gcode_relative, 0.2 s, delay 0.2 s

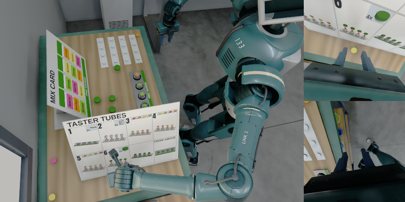R 404 -218 95, 0 0 -100, -81 -59 0, 41. L 409 537 88, 12 -21 -97, -86 -51 1, 42. Base. Camera 337 682 945, 5 -50 -86, -97 -24 9

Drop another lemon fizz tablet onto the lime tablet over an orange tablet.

G4 P0
